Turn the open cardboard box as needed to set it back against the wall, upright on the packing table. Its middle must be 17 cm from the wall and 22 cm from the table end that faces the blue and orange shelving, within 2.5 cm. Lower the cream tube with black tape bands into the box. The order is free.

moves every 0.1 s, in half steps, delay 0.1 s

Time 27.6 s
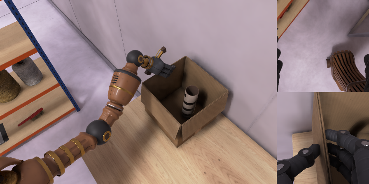C555 R517708427565569532551491415003t500489643i523511646m500510646r477510645e441689334 L253664380518593532594493468126t500576645i523426647m500426647r477426647e186643306

R486502535
R490506522
R496506511500498500500
R497504503i500488495m500485493
hold
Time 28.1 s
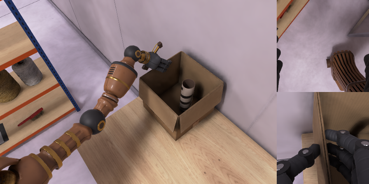C555 R514710436564569534554491416003t500489643i523510646m500510646r477510645e437682341 L253664380518593532594493468126t500576645i523426647m500426647r477426647e186643306

hold
hold
R500498500t500516492i500492497m500490496r500491496
Rt500504498i500498499m500498499r500498499
R501496498t500499500i500501500m500501500r500501500
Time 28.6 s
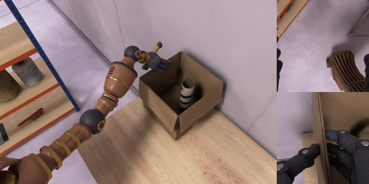C555 R514710436564569534554491416004t500489643i523511646m500510646r477510645e437682341 L253664380518593532594493468126t500576645i523426647m500426647r477426647e186643306

R499492497t500498500i500502500m500502500r500502500
R495482496t500497500i500503500m500503500r500503500
R488468492t500495500i500507500m500507500r500506500
R481448483t500484501i500515500m500515500r500515501
R476430479t500476501i500520500m500523500r500521501
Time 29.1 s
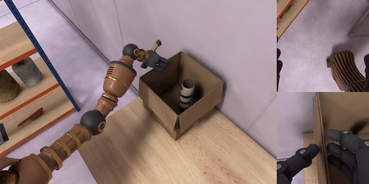C555 R512705435564569534554491416013t500484643i523516646m500515646r477515646e437683340 L253664380518593532594493468126t500576645i523426647m500426647r477426647e186643305

R471418481t500473501i500525500m500525500r500526500
R465414486500500500500t500480501r500519500
R463420489m500511500r500512500
R467430486
R474442484
